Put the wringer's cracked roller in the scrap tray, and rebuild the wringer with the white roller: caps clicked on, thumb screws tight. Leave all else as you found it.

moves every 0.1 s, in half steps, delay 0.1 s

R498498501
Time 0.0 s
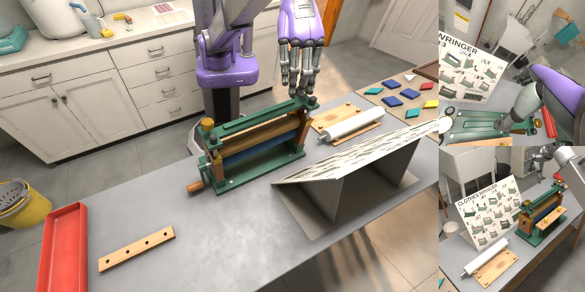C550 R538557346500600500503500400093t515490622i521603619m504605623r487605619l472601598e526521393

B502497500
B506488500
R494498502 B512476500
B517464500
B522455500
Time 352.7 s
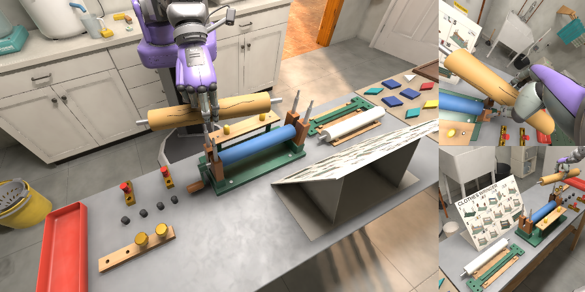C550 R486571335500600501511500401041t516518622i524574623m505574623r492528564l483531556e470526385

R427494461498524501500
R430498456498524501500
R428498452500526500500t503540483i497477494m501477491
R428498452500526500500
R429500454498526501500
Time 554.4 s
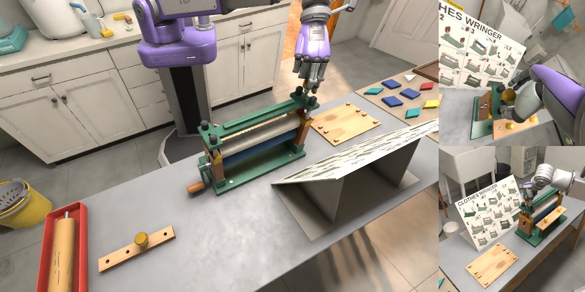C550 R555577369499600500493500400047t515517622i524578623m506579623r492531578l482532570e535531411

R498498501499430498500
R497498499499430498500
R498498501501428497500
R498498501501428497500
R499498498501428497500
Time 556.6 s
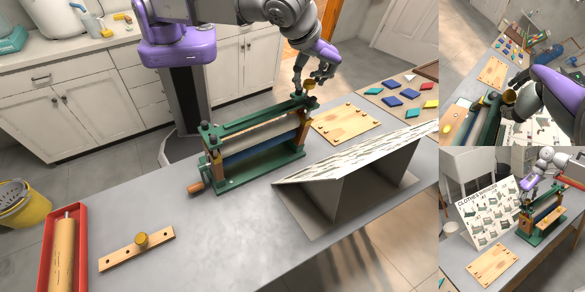C550 R555577369500600500596500528047t515517622i524578623m506579623r492531578l482532570e514531377

hold
R498500501
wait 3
Rt500503500i500497500m501497500
Rt500506500i500493500m501494500
Rt500509500i500490500m500491500
Rt500510500i500489500m500490500
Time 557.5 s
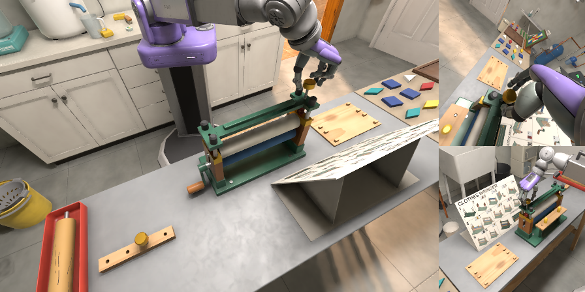C550 R555577369500600500596500528038t515521622i524573623m507574623r492531578l482532570e514531377

Rt500510500i500491500m500490500
Rt500503500i500498500m500501500
Rt501508497i499496499m500496498r500499498l501500499
Rt502519492i498490497m499490495r500499496l501499497
Rt503528488i498485496m499484494l502499496
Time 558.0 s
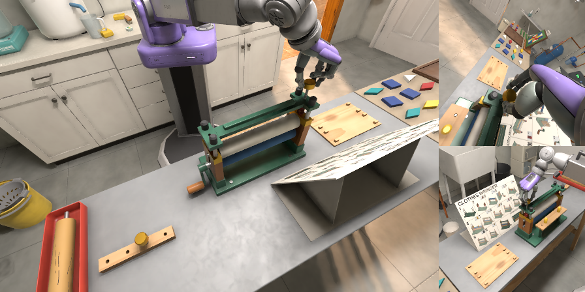C550 R555577369500600500596500528025t515527621i524567623m506568622r492531577l482532569e514531377

Rt503526489i498485496r500499496l502499496
R498496501500504500500t503527489i498485496r500499496l502499496
R498496501500512500500r500499496l501499496
R499496503500522500500i497485496m500485494r500499496l501499496
R499496503500532500500r500499496
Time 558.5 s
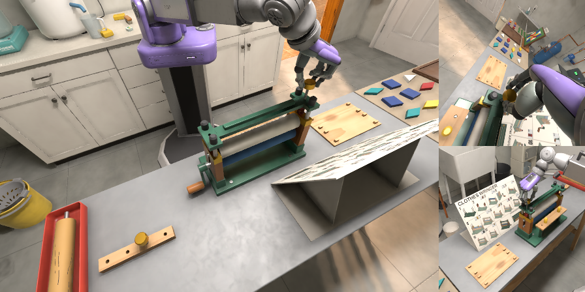C550 R555577369500600500597500522023t515528621i525566623m506567622r492530572l484530562e514531378

R499496503498540501500r500499496l500500498
R498496501497542499500r500499496l500500498
R498496501499542498500
R498496501500542500500t504528488r500500496l500501499
R496496501500542500500
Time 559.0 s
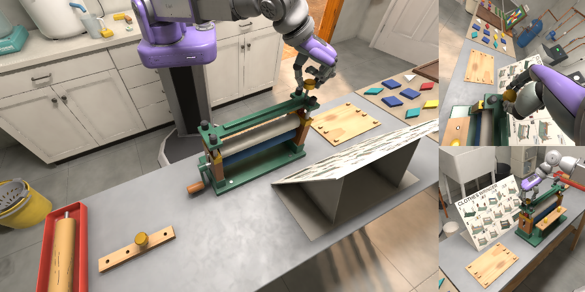C550 R555577369500600500599500488024t514528621i524566623m507567622r492528567l484530559e511531386

R498496501498540501500
R498498501498540501500r499500497l500501499
R498498501500542500500
R497496503500542500500
R497498503498540501500
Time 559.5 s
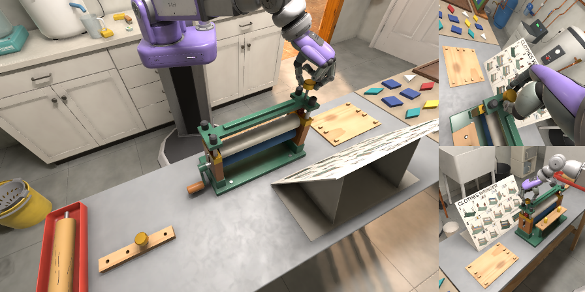C550 R555577369500600501588500452024t514528621i524566623m507568622r492528564l483531556e512531396

R499498503498540501500
R498498501500540500500
R498498501500542500500t505527488
R498496501500542500500
R498498501500542500500
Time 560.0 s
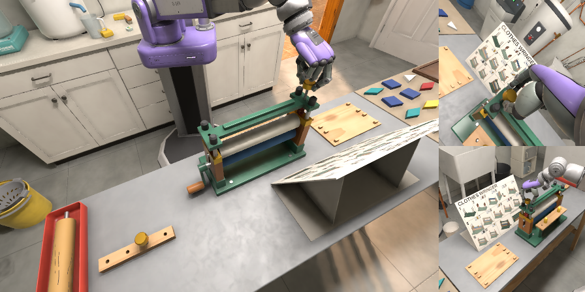C550 R555577369500600500565500424024t515528621i524566623m507567622r492528564l483531556e516531403

R498498501498540501500
R496498501498540501500
R498496501500540500500
R498496501500542500500
R499496503500542500500
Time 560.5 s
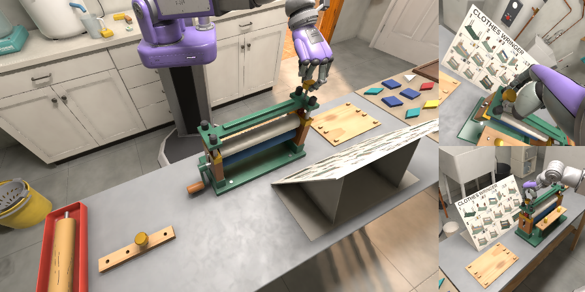C550 R555577368500600500530500405024t516528621i524566623m507567622r492528564l483531556e524532410

R499496503500540500500
R498496501501540502500
R498496501501540502500
R498494501500542500500
R497494503500542500500
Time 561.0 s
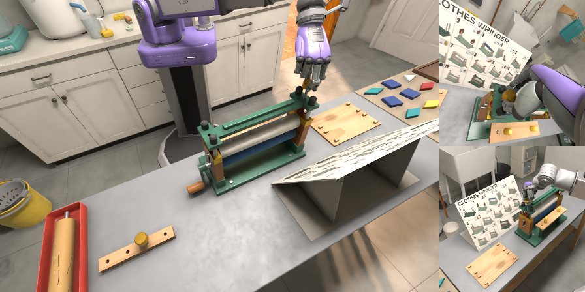C550 R555577369500600500498500400024t516528621i524566623m507567622r492528564l483531556e531531411

R496494501500542500500
R496494501500540500500
R496496501500540500500
R496496501501540502500
R497496503501542502500
